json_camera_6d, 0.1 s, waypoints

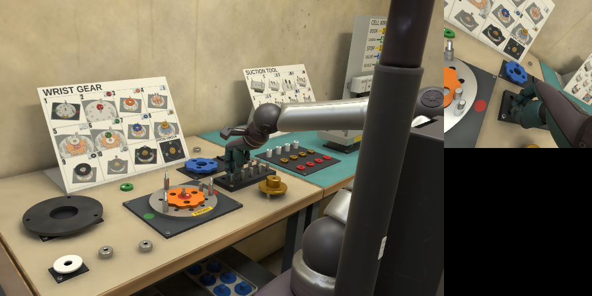R 35 76 1097, -7 92 39, -45 -38 81, 3, tips 15 39 124, 24 59 126, 6 54 125, -10 40 63, -21 40 56. Base. Camera 1338, 5 -94 -34
{"arm": {"position": [0.035, 0.076, 1.097], "rotation": [-0.892, 0.113, -0.438, -0.446, -0.381, 0.810], "gripper": 0.003, "thumb": [0.015, 0.039, 0.124], "index": [0.024, 0.059, 0.126], "middle": [0.006, 0.054, 0.125], "ring": [-0.010, 0.040, 0.063], "little": [-0.021, 0.040, 0.056]}, "base": [0.000, 0.000, 0.000]}

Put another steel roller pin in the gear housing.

{"arm": {"position": [0.035, 0.076, 1.098], "rotation": [-0.892, 0.115, -0.438, -0.447, -0.382, 0.809], "gripper": 0.000, "thumb": [0.016, 0.046, 0.122], "index": [0.022, 0.053, 0.124], "middle": [0.006, 0.052, 0.124], "ring": [-0.010, 0.040, 0.061], "little": [-0.021, 0.040, 0.054]}, "base": [0.000, 0.000, 0.000]}
